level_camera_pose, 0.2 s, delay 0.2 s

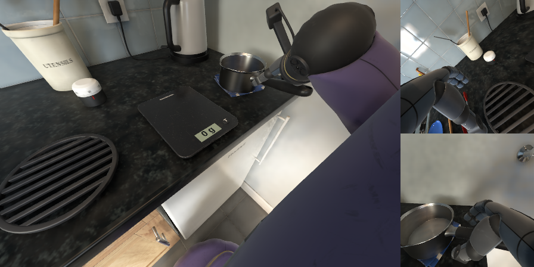R 174 173 346, -30 75 58, 88 -1 47, 58, tips 17 3 106, 26 77 106, 7 77 106. L -280 65 94, 0 100 0, 64 0 -77, 83, tips 17 11 104, 26 -92 107, 7 -92 107. Head -40 48. Camera 248, 0 74 67, 100 0 0
R543543336470575558588499547058t500500500i500500500m500500500 L430516273500600500564500423083t500500500i500500500m500500500 E500500

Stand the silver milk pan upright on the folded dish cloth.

R539526337468578553585498553058t501501500
